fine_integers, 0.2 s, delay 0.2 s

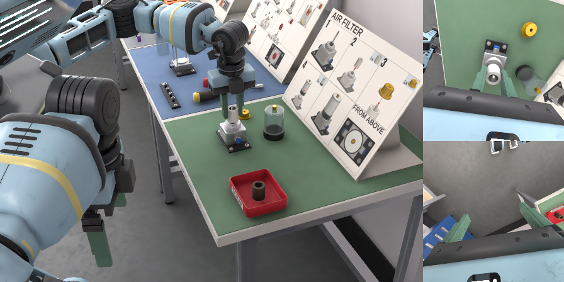R 380 -207 263, 0 0 -100, 0 100 0, 110. L 563 383 90, 0 1 -100, 95 32 0, 29. Base. Camera 558 -724 774, -4 82 -57, 100 1 -5
37962,-20650,26339,-1,-31416,-3,11000,56336,38250,9050,-18355,-25450,-84,2890,0,0,0

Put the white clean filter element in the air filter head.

37962,-20656,26339,-2,-31416,-3,11000,56348,38224,8157,-18354,-25453,-82,2350,5,1,3
